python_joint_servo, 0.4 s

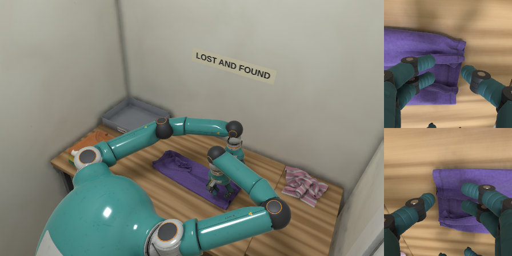R joints 131 72 -81 125 99 -90 -19, 449 -157 892, 15 -8 -98, -18 98 -11, 31, tips 0 -24 146, 12 24 147, -12 23 147. L joints 130 19 -71 52 -83 91 -15, 578 -125 896, 1 -14 -99, 22 -97 14, 30, tips 0 24 145, 12 -23 146, -12 -23 146. Torso joints 329. Base. Camera -240 -597 1885, 58 52 -63, 69 -72 4
right.servo_j([2.285, 1.259, -1.411, 2.181, 1.722, -1.567, -0.339])
right.gripper.move(0.031)
right.move_thumb(0.000, -0.024, 0.146)
right.move_index(0.012, 0.024, 0.147)
right.move_middle(-0.012, 0.023, 0.147)
left.servo_j([2.272, 0.329, -1.237, 0.901, -1.456, 1.593, -0.264])
left.gripper.move(0.030)
left.move_thumb(0.000, 0.024, 0.145)
left.move_index(0.012, -0.023, 0.146)
left.move_middle(-0.012, -0.023, 0.146)
torso.move(0.329)
base.move(0.000, 0.000, 0.000)

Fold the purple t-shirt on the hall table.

right.servo_j([2.285, 1.255, -1.412, 2.177, 1.722, -1.568, -0.340])
right.move_middle(-0.012, 0.024, 0.147)
left.servo_j([2.270, 0.330, -1.237, 0.899, -1.456, 1.591, -0.267])
left.move_middle(-0.012, -0.024, 0.146)
base.move(0.007, 0.006, -0.009)
